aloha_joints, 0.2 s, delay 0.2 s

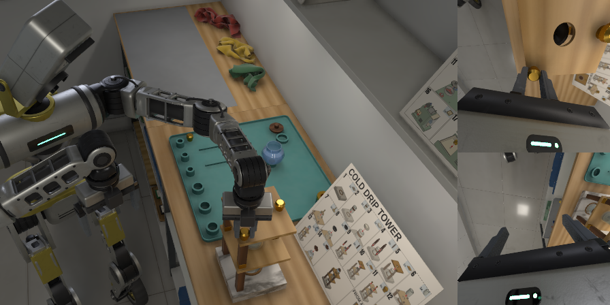R joints 105 11 -75 86 -76 109 -101, 403 4 362, 0 0 -100, 0 100 0, 110. L joints 96 28 -76 53 84 -106 -14, 580 250 291, 0 0 -100, 63 78 0, 25. Torso joints 437. Base. Camera 1059 -234 1205, -54 48 -69, 63 77 4
[1.667, 0.497, -1.329, 0.925, 1.465, -1.846, -0.252, 0.22, 1.836, 0.187, -1.303, 1.495, -1.321, 1.897, -1.756, 1.00, 0.437, 0.000, 0.000, 0.000]

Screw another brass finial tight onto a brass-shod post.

[1.653, 0.494, -1.316, 0.919, 1.452, -1.846, -1.095, 0.00, 1.836, 0.185, -1.304, 1.490, -1.322, 1.898, -1.759, 1.00, 0.436, 0.000, 0.000, 0.000]
